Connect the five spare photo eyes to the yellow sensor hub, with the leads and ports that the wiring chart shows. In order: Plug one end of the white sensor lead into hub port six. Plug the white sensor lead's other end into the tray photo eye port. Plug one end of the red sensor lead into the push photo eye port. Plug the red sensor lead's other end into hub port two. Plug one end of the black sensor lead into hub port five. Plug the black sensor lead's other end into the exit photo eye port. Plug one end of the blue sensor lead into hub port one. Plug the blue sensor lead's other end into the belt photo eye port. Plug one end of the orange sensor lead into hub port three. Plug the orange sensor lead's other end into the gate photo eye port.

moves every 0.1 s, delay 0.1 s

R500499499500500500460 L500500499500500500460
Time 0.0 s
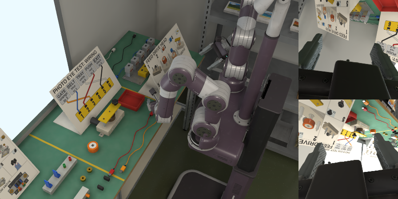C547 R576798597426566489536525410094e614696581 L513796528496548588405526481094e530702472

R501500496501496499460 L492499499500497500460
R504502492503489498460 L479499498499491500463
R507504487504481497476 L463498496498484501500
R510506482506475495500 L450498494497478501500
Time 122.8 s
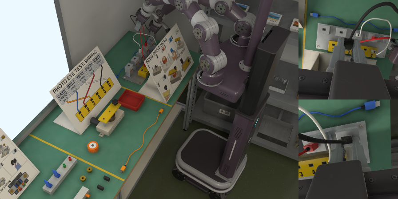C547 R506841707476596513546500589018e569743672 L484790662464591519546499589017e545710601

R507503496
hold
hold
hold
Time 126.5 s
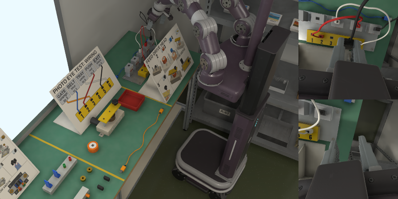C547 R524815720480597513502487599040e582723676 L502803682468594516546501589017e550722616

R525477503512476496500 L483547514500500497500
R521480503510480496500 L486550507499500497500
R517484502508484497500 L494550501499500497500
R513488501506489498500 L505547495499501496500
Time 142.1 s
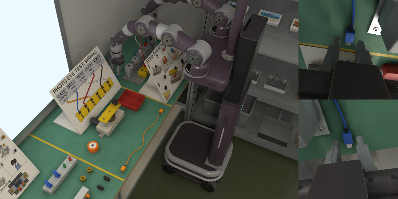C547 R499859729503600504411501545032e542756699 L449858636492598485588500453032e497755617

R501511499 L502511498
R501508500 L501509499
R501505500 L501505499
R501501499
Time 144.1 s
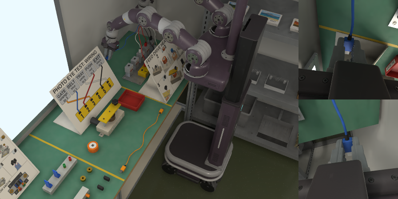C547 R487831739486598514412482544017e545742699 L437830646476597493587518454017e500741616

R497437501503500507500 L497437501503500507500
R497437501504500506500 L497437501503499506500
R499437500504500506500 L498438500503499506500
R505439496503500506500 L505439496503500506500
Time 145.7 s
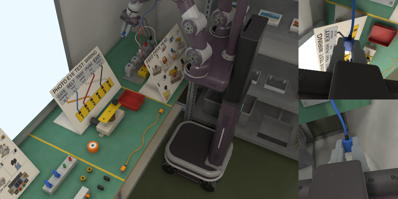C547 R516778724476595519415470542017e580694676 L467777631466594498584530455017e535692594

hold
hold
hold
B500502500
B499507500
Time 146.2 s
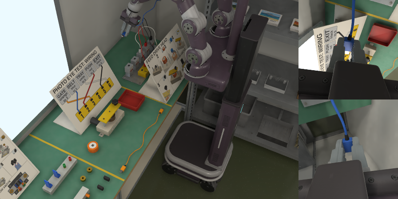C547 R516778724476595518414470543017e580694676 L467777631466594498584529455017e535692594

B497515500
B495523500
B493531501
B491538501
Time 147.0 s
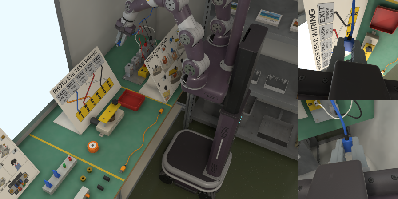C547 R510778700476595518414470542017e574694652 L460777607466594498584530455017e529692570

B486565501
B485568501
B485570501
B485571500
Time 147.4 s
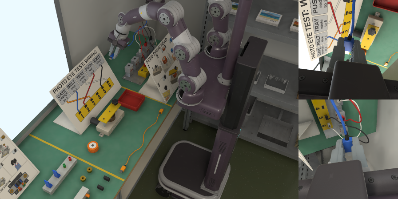C547 R502778673476595518414470542017e566694626 L453777580466594498585530456017e522692543

B485571500
B484571501
B485569501
B485566501
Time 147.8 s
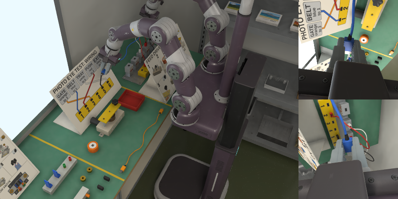C547 R493778643476595518414470542017e558694596 L445777550466594498585529456017e513692513

B486561501
B487557501
B489552501
B490546500
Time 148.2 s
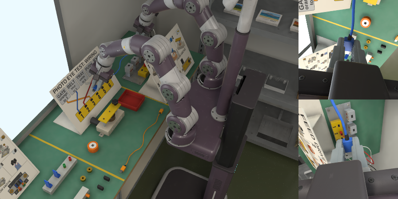C547 R486778616476595519414470542017e551694570 L438777522466594498585530456017e507692487

B492539500
B493532500
B495524501
B496516500
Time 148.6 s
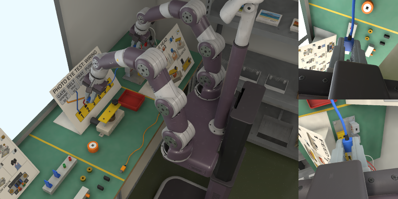C547 R481778599476595519414470542017e546694553 L433777505466594498585530456017e502692470

B498508500
hold
hold
hold
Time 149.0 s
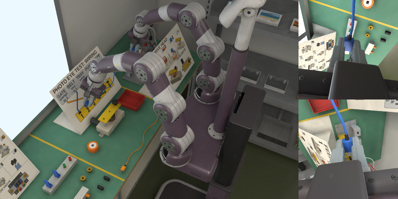C547 R480778595476595518414470542017e545694548 L432777501466594498585530456017e501692465

hold
hold
R504508493500500499500 L504509493500500499500
R507520489500500498500 L508521489499500498500
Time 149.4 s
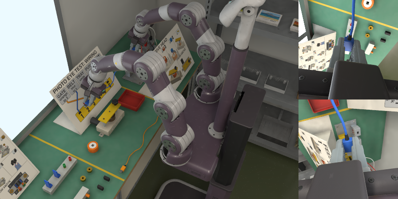C547 R481778595476595518414470542017e545694548 L432777501466594498585530456017e501692465

R511532485499500496500 L511532485498500497500
R513540481499501495500 L514540481498500496500
R516548477499501495500 L516548478498500495500
R517550475499500495500 L517551476497500495500
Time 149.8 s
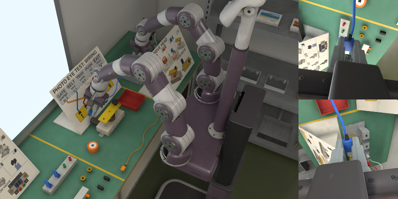C547 R485791590481597518413475543017e543696548 L436790496470595496586525455017e498694466

R517551475498500494500 L518552475497500495500
R517552475498501494500 L519552475498500495500
R517552475498501494500 L518551475498500495500
R518552474499501494500 L518551475497500495500
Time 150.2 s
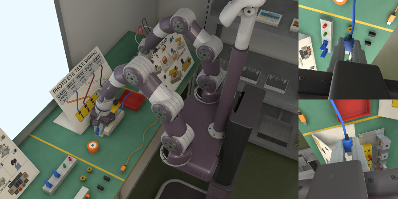C547 R491813580490598516412484544017e535703550 L443813486478597492588516455017e490701469

R518551475499500495500 L518551476497500495500
R518551475498500495500 L519552475497500495500
R517549476498501495500 L518549477498500495500
R516546478499501495500 L516546478498500496500
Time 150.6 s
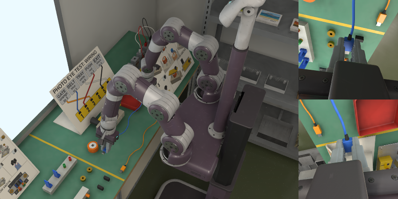C547 R499836570499599514411493545017e525716550 L450836476486598488589507454017e480714471

R514540482499500496500 L513540482498499497500
R510534486499500497500 L510533487498500498500
R506529492 L506528493499500499500
R503524497 L503525496
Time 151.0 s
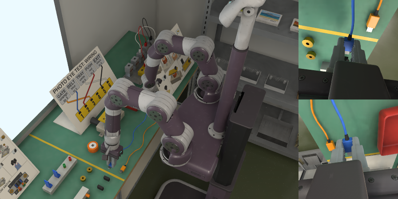C547 R504854562506599512411500545017e519731548 L455854468492599485589500454017e475730470

R501517499 L501518499
R501512500 L501512500
R501508500 L500507500
R501505500500500500518 L501504500500500500518
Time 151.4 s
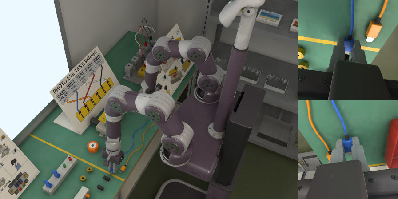C547 R504863561506599512411500546017e518739548 L456863467492599485589500455017e474738470

L501502500
hold
hold
hold
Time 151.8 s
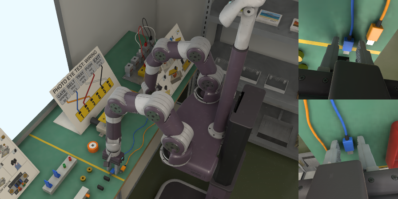C547 R504864561506599512411500546035e518740549 L456864467492599485589500455035e474740470

hold
R501498499 L501498499
R501492499501500500500 L500492499
R501486500502500499505 L501485500498500502505
R500485499508500496500 L502484501491500505500
R500487498514500492500 L502486502485500508500
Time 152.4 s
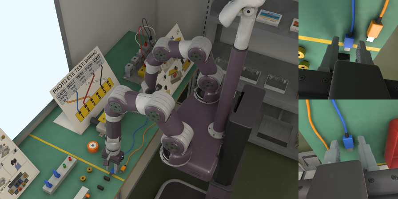C547 R504861561507599514411500546040e519738548 L456861467491598484589500455035e475737470

R499490498518500491500 L502490502481500509500
R499492498520500490500 L501493502480500510500
R499494497518500491500 L502495502482501509500
R499496497514500493500 L502496502485501508500
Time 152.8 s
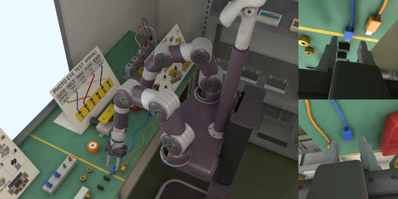C547 R504857560519591536411500546040e517740536 L457857468480589460589500455040e483739480

R500497498510500495500 L502497501489500506500
R501497499507500497500 L502497501493500503500
L501498501497500501500
L501499500499500501500
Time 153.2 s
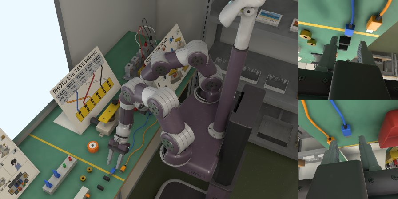C547 R503855560526582551411500546040e514744530 L457855469472579446589500454040e487743488

hold
hold
hold
hold
R500500500
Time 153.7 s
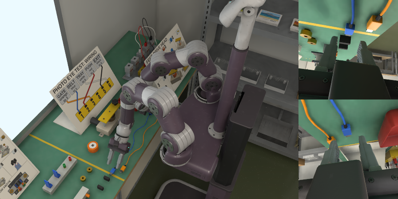C547 R504855560526582551411499546040e514744530 L457855469472579445589500454040e487744488

hold
hold
R501499500
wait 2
R502505501500500499492 L500507498500500500492
R503511502 L499515497500501499500
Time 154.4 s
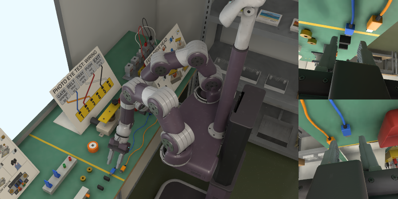C547 R503856560526582551411499546040e514744530 L457855469472579445589500454040e487744488

R503513502 L499517497
R503512502 L499514498
R503510502 L500511498
R503509502 L500509498
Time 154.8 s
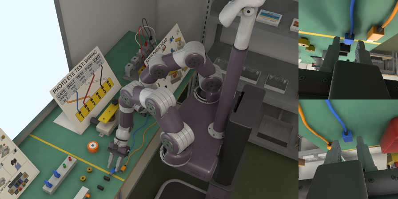C547 R504861561527582551411501546032e513749531 L456862468472579445589499454032e485750488

R502508501
R501506501 L501501499
R501503500
hold
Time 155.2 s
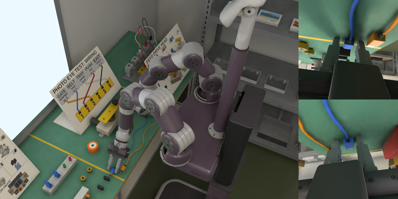C547 R505864562527582551411500546032e512752531 L456864468472579445589500454032e485752488

R500501500
R500501500500500500468 L501501499500500500468
hold
hold
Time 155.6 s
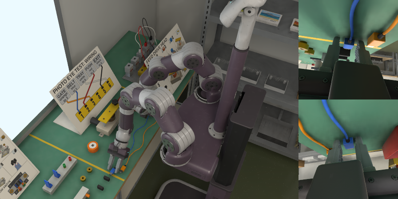C547 R505864561527582551411500546018e512752531 L456864468471579446589500454032e485752488

hold
hold
hold
hold
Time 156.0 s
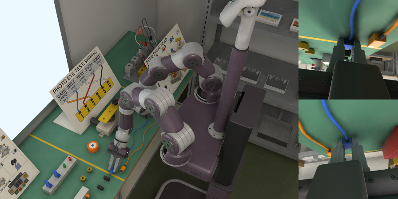C547 R505864561527582551411500546017e512752531 L456864468472579446589500454017e485752488

hold
R500490497499502502500 L503490501502498500500
R497477494499505505500 L505477505504495502500
R495461490500508507500 L506462509506492504500
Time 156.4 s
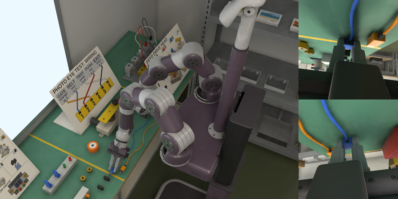C547 R504863561526582551411499547017e513751531 L456863468472579446589501454017e485750488

R494451488499511509500 L507452511508489505500
R493444488498515513500 L505445512512485506500
R492441490497520516500 L502442511515481506500
R490440493495524518500 L499441509518477506500
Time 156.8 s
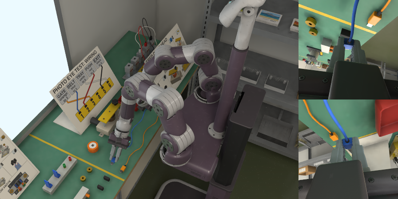C547 R502844557520587546421488559017e520732530 L458844473473584453594513469017e491731483

R489441495493526519500 L496442507520474506500
R486443495493527520500 L493444507521473506500
R483445495493527520500 L490447508522473506500
R477451494493528520500 L485453509521473506500
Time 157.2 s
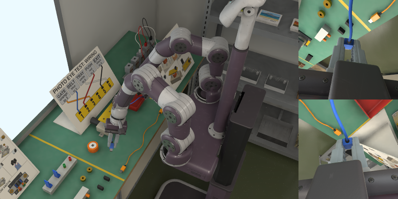C547 R497819554508594532453475585017e536712532 L457820476478593471596526509017e499709469

R469458492492529519500 L479459511520472505500
R459467491491529518500 L472467515520471503500
R451475490491528517500 L467475517520472502500
R448484490491526515500 L465483517518474502500
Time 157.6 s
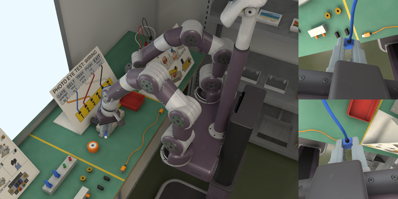C547 R484802550493598521498479598017e543705532 L448802481479597491581522554017e504700460

R449491489491523513500 L464488516516476501500
R456495491493519510500 L469493514513480501500
R465497493494515508500 L475496512511484501500
R476498494496511507500 L482497509508488501500
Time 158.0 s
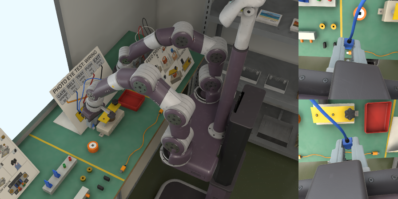C547 R463797546482597514534493594017e534708533 L434797488479597507557507582017e497701460

R485498496497507505500 L489498505505493500500
R493498498 L496498502502497500500
hold
R501500500500500501500
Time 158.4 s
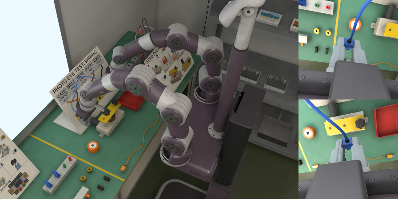C547 R455796544477597511545500589017e530710533 L428797490478597512547500589017e493702460

R502500500
hold
hold
hold
